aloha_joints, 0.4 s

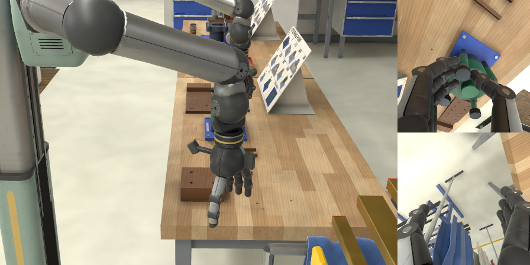R joints 105 66 -125 103 -67 2 61, 477 -413 191, 1 2 -100, 43 90 3, 122, tips 0 -71 144, 23 69 147, 0 69 147, -23 69 147. L joints 78 52 -93 83 -76 -6 148, 548 366 148, 0 0 -100, -89 -45 0, 23, tips 0 20 145, 23 -16 146, 0 -21 147, -23 -15 146. Torso joints 916. Base. Camera 415 -1407 806, 0 91 -41, 100 1 1
[1.361, 0.911, -1.632, 1.457, -1.330, -0.105, 2.577, 0.18, 0.000, 0.020, 0.145, 0.023, -0.016, 0.146, 0.000, -0.021, 0.147, -0.023, -0.015, 0.146, 1.829, 1.146, -2.173, 1.792, -1.166, 0.037, 1.063, 0.97, 0.000, -0.071, 0.144, 0.023, 0.069, 0.147, 0.000, 0.069, 0.147, -0.023, 0.069, 0.147, 0.916, 0.000, 0.000, 0.000]

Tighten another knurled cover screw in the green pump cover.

[1.416, 0.911, -1.722, 1.465, -1.281, -0.069, 1.788, 0.05, 0.000, -0.001, 0.136, 0.023, -0.008, 0.142, 0.000, -0.004, 0.141, -0.023, -0.005, 0.142, 1.828, 1.144, -2.173, 1.788, -1.165, 0.038, 1.062, 0.97, 0.000, -0.070, 0.145, 0.023, 0.069, 0.147, 0.000, 0.069, 0.147, -0.023, 0.069, 0.147, 0.916, 0.000, 0.000, 0.000]
